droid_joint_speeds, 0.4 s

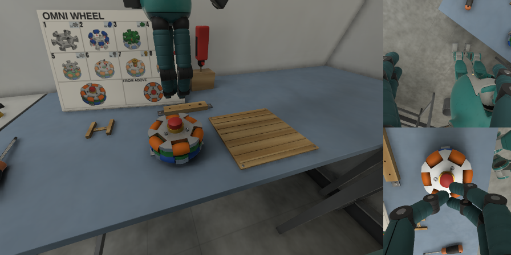R joints 85 71 -73 131 -88 83 109, 338 -190 154, 0 0 -100, -86 51 0, 0, tips 0 -6 142, 12 11 145, -12 6 144. L joints 127 79 -78 102 -54 109 -33, 362 239 451, 0 0 -100, 0 -100 0, 126, tips 0 75 145, 12 -74 147, -12 -74 147. Torso joints 483. Base. Head -46 41. Camera 168 -60 247, 53 -54 -65, -71 -70 0

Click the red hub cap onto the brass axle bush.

[0.22, 0.32, 0.27, 0.19, 0.48, 0.19, -0.04, 0.48, 0.000, -0.025, -0.003, 0.000, 0.016, -0.001, 0.000, 0.018, -0.001, 0.00, 0.00, 0.00, 0.00, 0.00, 0.00, 0.00, 0.00, 0.000, 0.000, 0.000, 0.000, 0.000, 0.000, 0.000, 0.000, 0.000, 0.000, 0.000, 0.000, 0.000, 0.00, 0.00]
